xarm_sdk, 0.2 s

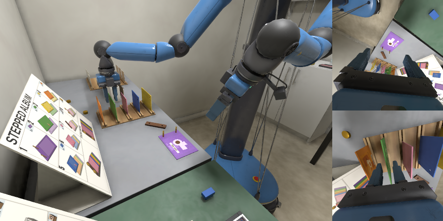R 258 -719 103, 0 0 -100, -63 77 0, 30. L 452 -250 215, -27 -33 -91, 87 -49 -8, 94. Base. Camera 916 -334 458, -85 -15 -50, -18 98 2
right.set_servo_cartesian([258.4, -719.1, 102.8, -179.9, 0.2, -140.6])
right.set_gripper_position(273)
left.set_servo_cartesian([451.7, -250.0, 215.4, -175.1, 24.6, 62.5])
left.set_gripper_position(850)
base.move(0.0, 0.0, 0.0)

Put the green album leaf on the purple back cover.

right.set_servo_cartesian([258.4, -719.0, 102.7, -179.8, 0.2, -140.6])
right.set_gripper_position(2)
left.set_servo_cartesian([451.7, -250.0, 215.5, -175.1, 24.6, 62.5])
